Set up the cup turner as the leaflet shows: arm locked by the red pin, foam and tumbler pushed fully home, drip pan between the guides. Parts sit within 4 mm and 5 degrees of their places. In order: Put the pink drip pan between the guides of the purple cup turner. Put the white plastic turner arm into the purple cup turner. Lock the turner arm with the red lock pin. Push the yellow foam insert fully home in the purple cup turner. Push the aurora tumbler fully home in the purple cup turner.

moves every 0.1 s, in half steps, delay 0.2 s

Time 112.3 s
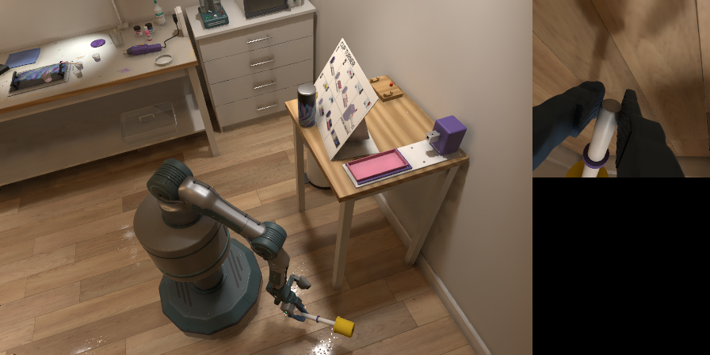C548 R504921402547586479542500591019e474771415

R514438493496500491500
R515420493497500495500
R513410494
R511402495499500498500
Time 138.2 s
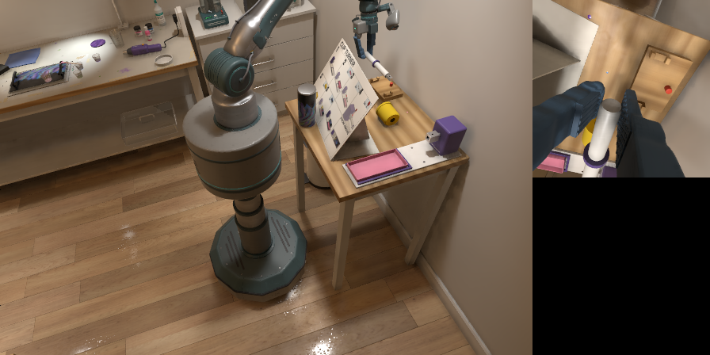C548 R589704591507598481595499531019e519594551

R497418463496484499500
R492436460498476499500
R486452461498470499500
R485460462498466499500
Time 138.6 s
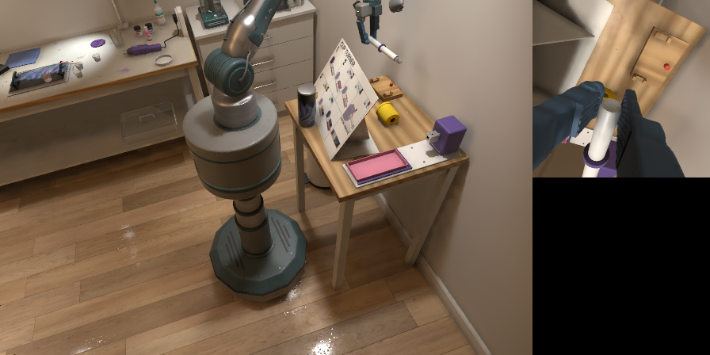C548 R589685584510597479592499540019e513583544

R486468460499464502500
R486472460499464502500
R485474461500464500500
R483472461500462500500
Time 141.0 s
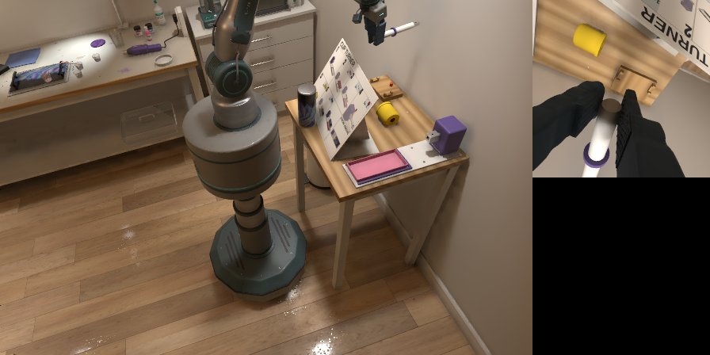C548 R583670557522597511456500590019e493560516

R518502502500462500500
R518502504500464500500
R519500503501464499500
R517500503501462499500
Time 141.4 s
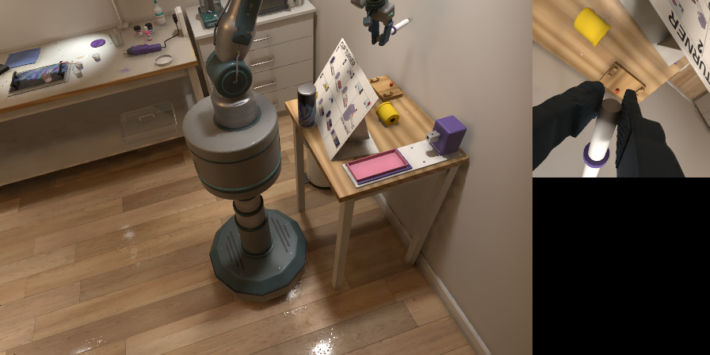C548 R586671557518597516433500574019e497561515

R518502503502462499500
R518502504500466500500
R511502502500478500500
hold
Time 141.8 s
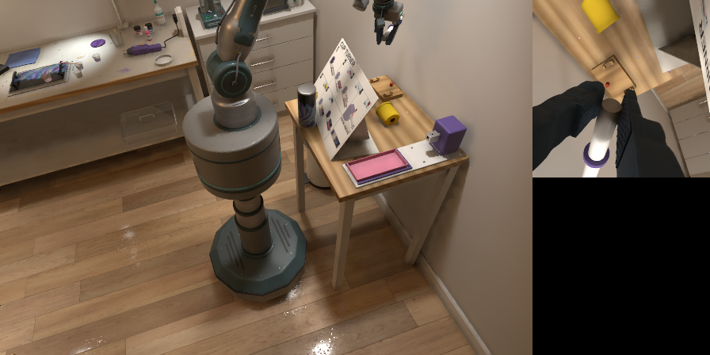C548 R590671557513597521415500553019e502564516

hold
hold
hold
hold
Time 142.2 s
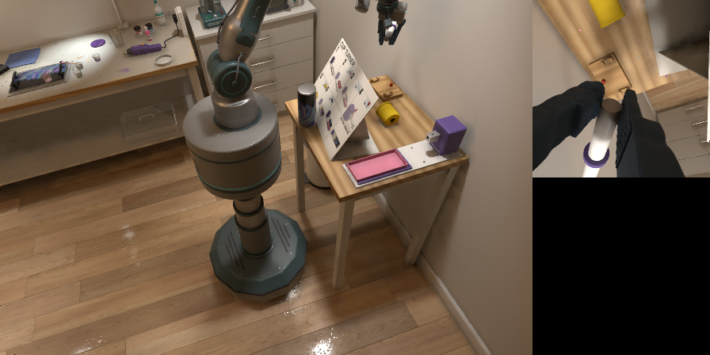C548 R592672558511597522411500545019e504565516

R498498501
hold
hold
hold
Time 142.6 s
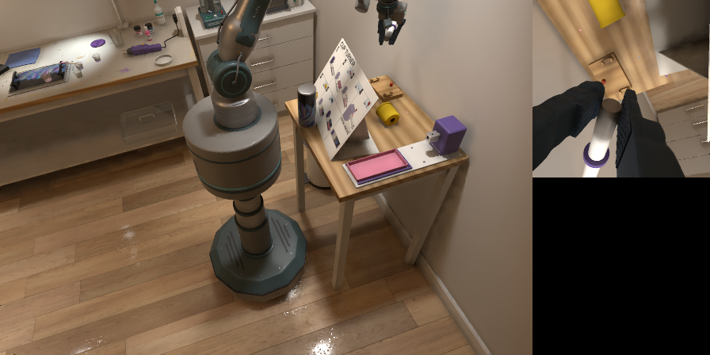C548 R592672558511597522411500545019e504565516

R505498502500484500500
R513500503500470500500
R519504502500462500500
R520504503502462499500
R520504502502464499500
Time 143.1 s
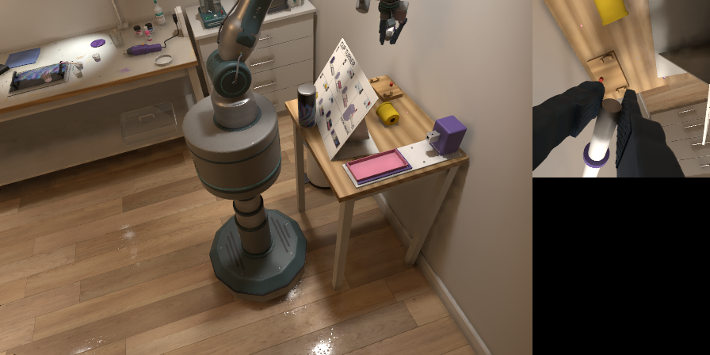C548 R593672558508597523406500535019e507567516

R519510504500464498500
R524524508500464498500
R529542512500464500500
R534562516502464500500
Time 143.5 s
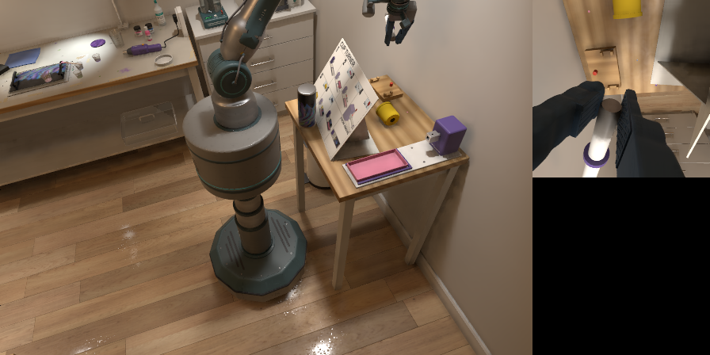C548 R598674559502597524400500509019e514572517

R535578518502464498500
R530584517500470498500
R524584515500478498500
R514582510500488498500
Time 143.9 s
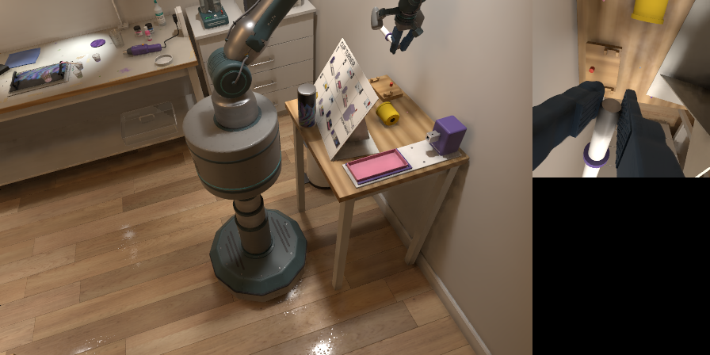C548 R605687562495597524402500482019e526583521

R505580504
R502578501
R501580498
R502582501
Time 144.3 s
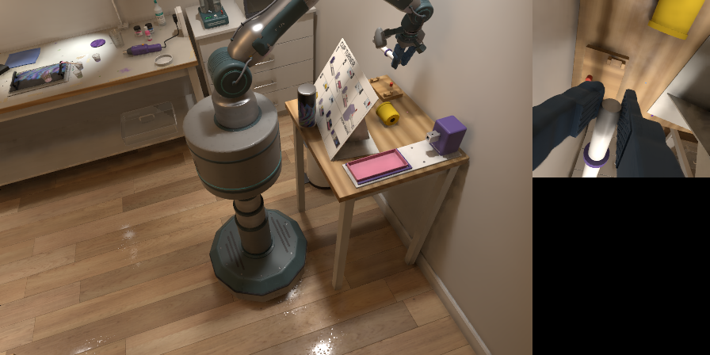C548 R609705565493597523404500471019e534595524

R501580502
R499578502
R498576499
R499560498
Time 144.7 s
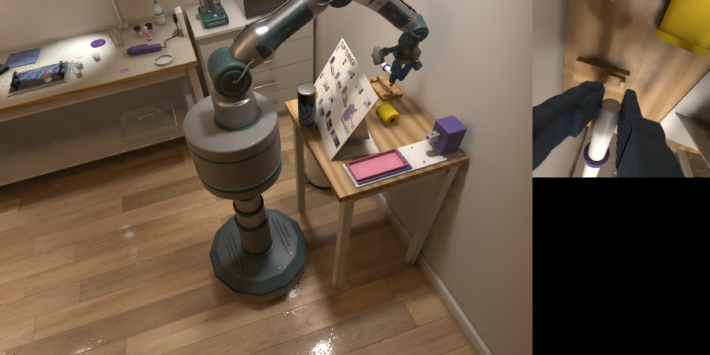C548 R610722565493597524404500471019e540605526

R498542499
R498518499
hold
hold
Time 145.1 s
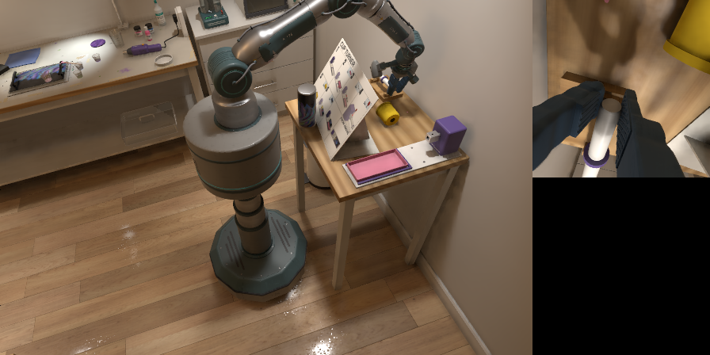C548 R610736565493597524404500471019e543613527

R498498499
hold
R498500499
R498502499
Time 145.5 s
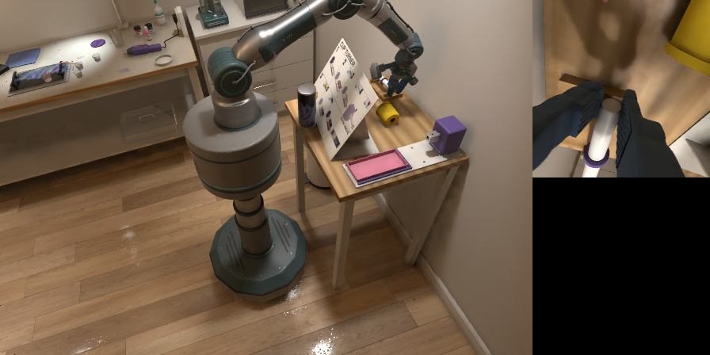C548 R610737565493597524404500471019e544613527

R498506499
R499508502
R499508502
R500510500
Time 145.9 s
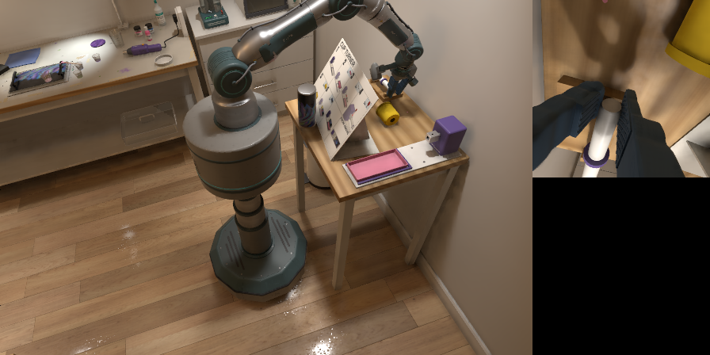C548 R610738565493597524404500471019e544614527

R498510499
R498510499
R498508499
R498508499
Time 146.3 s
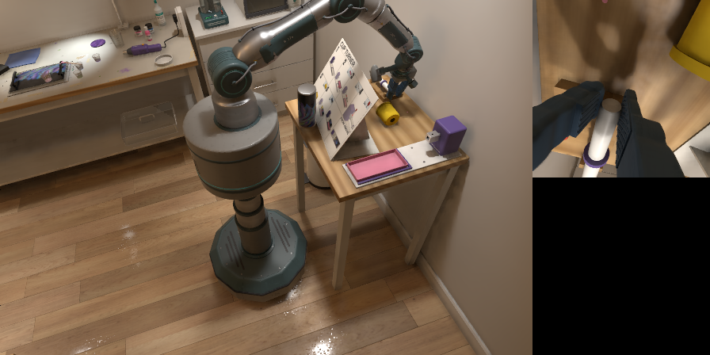C548 R610740565493597524404500471019e545617527

R498506499
R498504499
hold
R499500498
